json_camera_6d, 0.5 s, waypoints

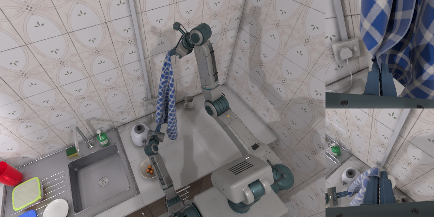R 46 -280 943, -52 10 85, 41 -84 35, 2. L -25 123 1336, 22 -65 73, 97 20 -12, 2. Camera 2236, -8 -63 -77
{"right": {"position": [0.046, -0.280, 0.943], "rotation": [-0.753, -0.528, -0.392, 0.410, -0.843, 0.349], "gripper": 0.002}, "left": {"position": [-0.025, 0.123, 1.336], "rotation": [0.069, -0.733, -0.677, 0.973, 0.200, -0.117], "gripper": 0.002}}

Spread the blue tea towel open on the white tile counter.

{"right": {"position": [0.124, -0.303, 0.975], "rotation": [-0.769, -0.267, -0.580, 0.249, -0.962, 0.113], "gripper": 0.000}, "left": {"position": [-0.066, 0.108, 1.278], "rotation": [0.326, -0.709, -0.625, 0.931, 0.355, 0.082], "gripper": 0.000}}
